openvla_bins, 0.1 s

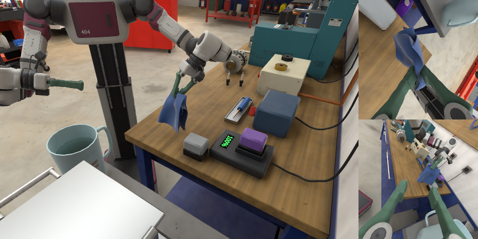R -348 -119 722, 89 4 46, 44 20 -88, 50. L -8 -94 785, -51 77 38, -76 -19 -63, 3. Camera 1453, 0 -81 -59

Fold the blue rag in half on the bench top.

128 133 131 135 133 127 127 120 128 127 116 147 138 3
